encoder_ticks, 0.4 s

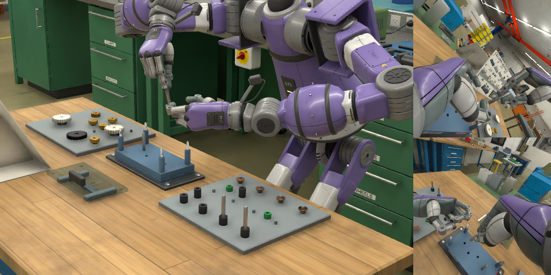R joints 115 35 -68 117 69 -76 60, 486 17 216, -5 24 -97, 91 42 6, 0, tips 16 37 125, 17 54 126, 7 45 63, -10 43 55. L joints 95 69 -89 123 87 11 78, 484 65 183, 1 -100 0, -100 -1 8, 19, tips 17 -23 107, 17 -70 108, 7 -44 74, -10 -40 66. Torso joints 404. Base. Camera 1408 1311 662, -59 -73 -34, -78 63 1
3352,2450,1272,3379,2836,1181,2735,0,16,37,125,17,54,126,7,45,63,-10,43,55,3123,2834,1035,3443,3037,2173,2936,19,17,-23,107,17,-70,108,7,-44,74,-10,-40,66,404,0,0,2048

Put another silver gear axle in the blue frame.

3352,2450,1272,3379,2836,1182,2735,0,17,46,122,18,44,123,7,45,63,-10,43,55,3311,2864,872,3436,2752,2145,3229,19,17,-23,107,17,-70,108,7,-44,74,-10,-40,66,404,0,0,2048
